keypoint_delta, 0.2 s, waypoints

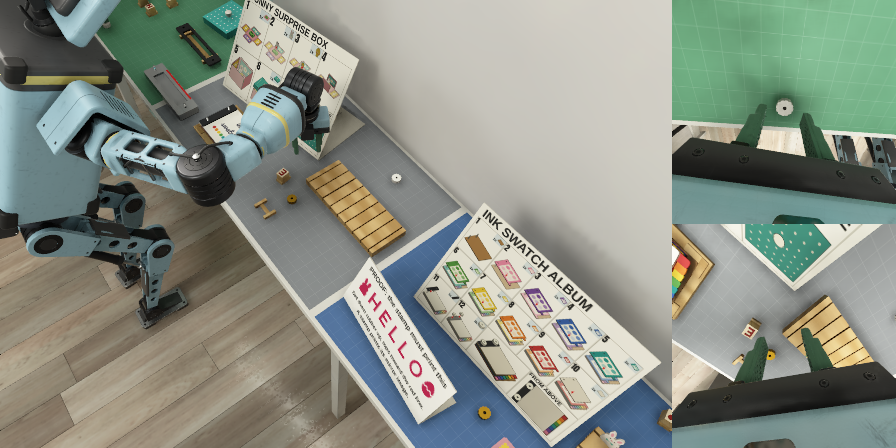R -70 1056 900, 0 100 0, 99 0 13, 46. L -764 1120 1524, 0 100 0, 47 0 -88, 46. Base. Camera 1168, 0 84 54, 100 0 0

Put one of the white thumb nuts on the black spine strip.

R500500500 L500507500504501501496501497
